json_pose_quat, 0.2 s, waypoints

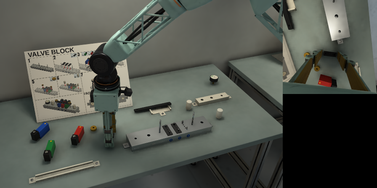R 746 -490 24, 0 0 -100, 37 93 0, 72. Camera 928 338 823, -28 -76 -58, -94 34 1
{"arm": {"position": [0.746, -0.490, 0.024], "rotation": [0.001, -0.188, -0.982, 0.001], "gripper": 0.072}}

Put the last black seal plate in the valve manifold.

{"arm": {"position": [0.745, -0.490, 0.024], "gripper": 0.032}}
